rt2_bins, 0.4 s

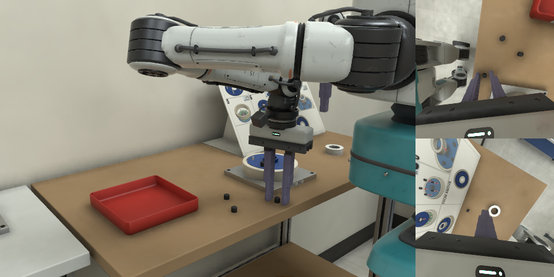R 457 -281 972, 0 0 -100, -95 -30 0, 0. L 285 123 854, 0 0 -100, 95 31 0, 27. Base. Camera -253 765 1236, 74 -61 -29, -63 -77 0

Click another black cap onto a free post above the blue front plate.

0 128 128 128 128 128 128 255 128 128 128 128 128 128 254 128 128 128
